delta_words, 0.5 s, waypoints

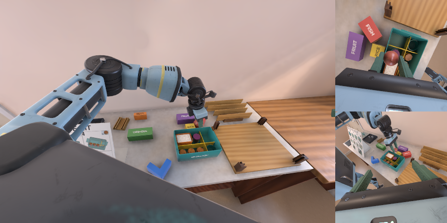R 411 201 161, -69 50 51, 59 0 81, 110. L 160 430 386, 26 96 5, 20 0 -98, 39. Base. Camera 1445, 0 68 73, 100 0 0

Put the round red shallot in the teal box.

R right 0 tipaway 0 L right 63 down 45 near 15 cw 4 tipright 1 close 2 B500500500
